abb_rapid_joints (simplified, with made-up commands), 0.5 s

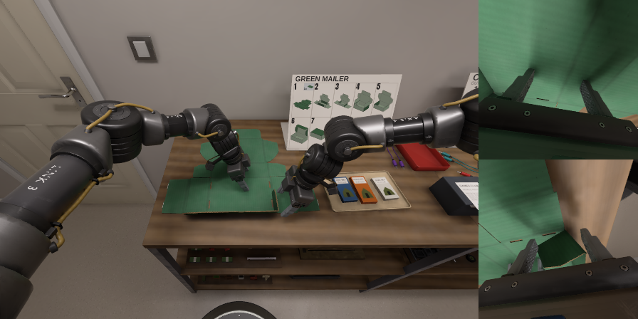R joints 91 32 -116 112 -48 -4 75, 461 -140 54, 0 32 -95, -100 -2 -1, 75. L joints 81 3 -107 65 -53 8 65, 580 -22 17, 0 -34 -94, 100 1 0, 80. Torso joints 802. Base. Head 0 49. Camera 127 0 636, 66 0 -75, 0 -100 0
T_ROB_R: MoveAbsJ [91.1,31.8,-115.5,112.0,-48.3,-4.0,75.2], v10, fine, tool0;
T_ROB_R: g_MoveTo 74.6;
T_ROB_L: MoveAbsJ [81.4,3.5,-106.6,65.3,-52.8,8.1,64.5], v10, fine, tool0;
T_ROB_L: g_MoveTo 79.8;
Set_torso [802.4];
Set_base [0.0,0.0,0.0];
Set_head [0.1,48.6];

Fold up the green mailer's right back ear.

T_ROB_R: MoveAbsJ [99.7,26.2,-119.0,103.4,-57.5,7.1,56.3], v150, fine, tool0;
T_ROB_L: MoveAbsJ [81.2,3.3,-106.9,65.0,-52.7,8.2,64.1], v10, fine, tool0;
T_ROB_L: g_MoveTo 80.0;
Set_torso [798.4];
Set_base [-0.1,0.0,0.0];
